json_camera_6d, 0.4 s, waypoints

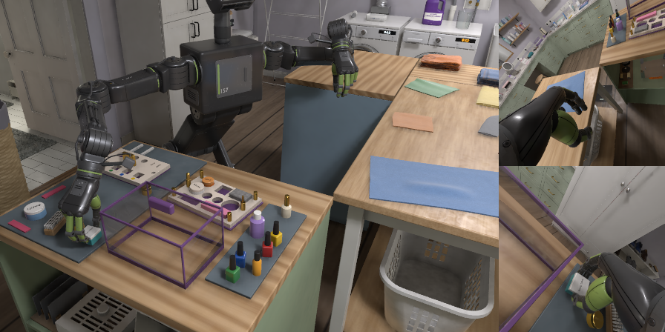R -401 164 1016, -1 86 50, -32 47 -82, 35, tips 15 22 124, 24 72 125, 6 72 125, -10 42 56, -22 42 51. L 321 -269 1459, -1 87 50, -18 -49 85, 32, tips 15 -23 124, 24 -70 125, 7 -70 125, -10 -41 66, -21 -39 60. Base. Camera 698, 1 -87 -50
{"right": {"position": [-0.401, 0.164, 1.016], "rotation": [0.947, 0.168, -0.275, -0.322, 0.473, -0.820], "gripper": 0.035, "thumb": [0.015, 0.022, 0.124], "index": [0.024, 0.072, 0.125], "middle": [0.006, 0.072, 0.125], "ring": [-0.010, 0.042, 0.056], "little": [-0.022, 0.042, 0.051]}, "left": {"position": [0.321, -0.269, 1.459], "rotation": [-0.984, 0.084, -0.159, -0.180, -0.488, 0.854], "gripper": 0.032, "thumb": [0.015, -0.023, 0.124], "index": [0.024, -0.070, 0.125], "middle": [0.007, -0.070, 0.125], "ring": [-0.010, -0.041, 0.066], "little": [-0.021, -0.039, 0.060]}, "base": [0.000, 0.000, 0.000]}

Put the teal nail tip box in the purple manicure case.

{"right": {"position": [-0.395, 0.115, 1.007], "rotation": [0.945, 0.172, -0.277, -0.326, 0.471, -0.820], "gripper": 0.020, "thumb": [0.016, 0.041, 0.120], "index": [0.023, 0.062, 0.123], "middle": [0.006, 0.063, 0.123], "ring": [-0.011, 0.042, 0.056], "little": [-0.021, 0.042, 0.051]}, "left": {"position": [0.321, -0.269, 1.459], "rotation": [-0.984, 0.083, -0.160, -0.180, -0.488, 0.854], "gripper": 0.032, "thumb": [0.015, -0.023, 0.124], "index": [0.024, -0.070, 0.125], "middle": [0.007, -0.070, 0.125], "ring": [-0.010, -0.041, 0.066], "little": [-0.021, -0.039, 0.060]}, "base": [0.000, 0.000, 0.000]}
